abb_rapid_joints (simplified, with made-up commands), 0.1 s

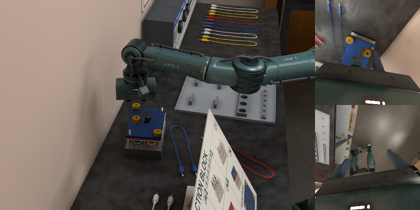R joints 107 40 -70 106 -67 115 -107, 382 -165 327, 0 0 -100, 0 -100 0, 110. L joints 87 95 -80 43 85 -95 111, 211 786 140, 0 -1 -100, 29 96 -1, 25. Torso joints 405. Base. Camera -882 1143 889, 79 -31 -52, -35 -94 2
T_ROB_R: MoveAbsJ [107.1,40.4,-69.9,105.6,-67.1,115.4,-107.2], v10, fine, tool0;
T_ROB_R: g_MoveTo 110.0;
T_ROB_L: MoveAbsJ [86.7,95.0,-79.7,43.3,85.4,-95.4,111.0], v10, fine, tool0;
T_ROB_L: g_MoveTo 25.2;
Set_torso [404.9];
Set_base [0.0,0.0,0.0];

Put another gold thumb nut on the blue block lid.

T_ROB_L: MoveAbsJ [86.6,92.6,-79.0,37.6,84.0,-94.7,110.3], v300, fine, tool0;
T_ROB_L: g_MoveTo 18.1;
